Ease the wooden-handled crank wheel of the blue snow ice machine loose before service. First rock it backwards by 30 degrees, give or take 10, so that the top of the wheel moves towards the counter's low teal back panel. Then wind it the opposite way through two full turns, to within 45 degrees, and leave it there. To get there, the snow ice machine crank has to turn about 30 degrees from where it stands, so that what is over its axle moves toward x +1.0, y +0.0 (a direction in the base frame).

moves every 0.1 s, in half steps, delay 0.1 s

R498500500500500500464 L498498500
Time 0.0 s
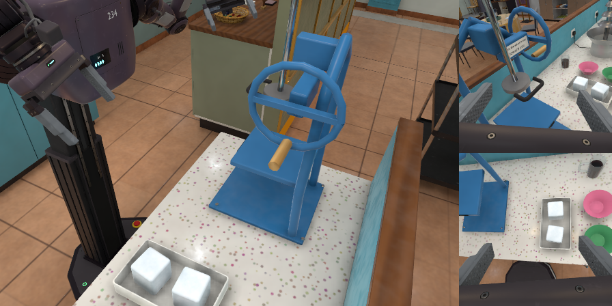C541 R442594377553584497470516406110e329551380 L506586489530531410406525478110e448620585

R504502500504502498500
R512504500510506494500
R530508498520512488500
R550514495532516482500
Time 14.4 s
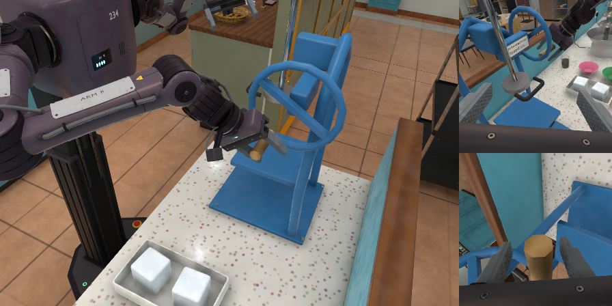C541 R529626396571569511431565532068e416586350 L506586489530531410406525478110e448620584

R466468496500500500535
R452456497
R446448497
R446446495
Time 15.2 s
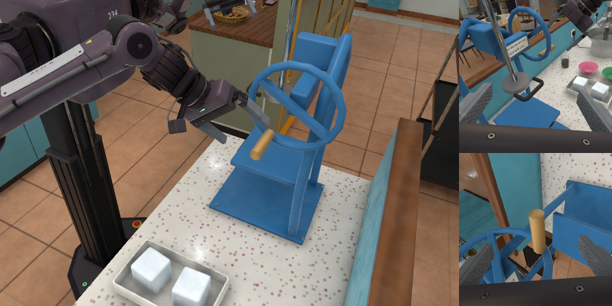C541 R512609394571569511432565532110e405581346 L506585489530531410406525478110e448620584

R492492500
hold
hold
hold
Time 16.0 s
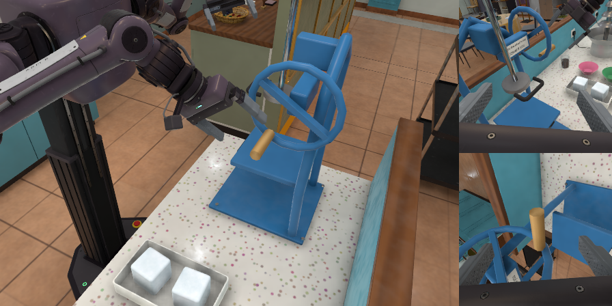C541 R511607394571569511431565532110e404580346 L506585489530531410406525478110e448620584

hold
hold
hold
hold
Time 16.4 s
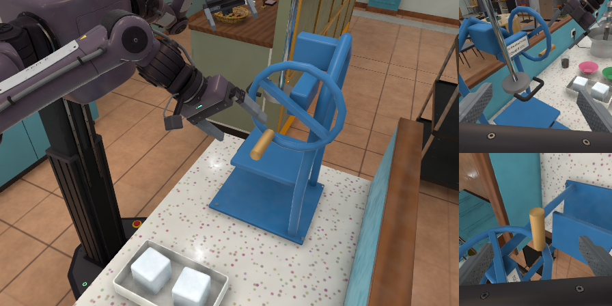C541 R511607394571569511431565532110e404580346 L506586489530531410406525478110e448620584

done
